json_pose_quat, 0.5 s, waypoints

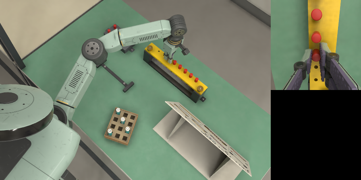R 820 -218 123, 0 0 -100, -98 21 0, 13. Base. Camera 49 -445 1367, 38 20 -90, 52 -85 3
{"arm": {"position": [0.820, -0.218, 0.123], "rotation": [0.000, 0.629, -0.777, 0.002], "gripper": 0.013}, "base": [0.000, 0.000, 0.000]}

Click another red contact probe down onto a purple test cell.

{"arm": {"rotation": [0.002, 0.629, -0.778, -0.001], "gripper": 0.025}}
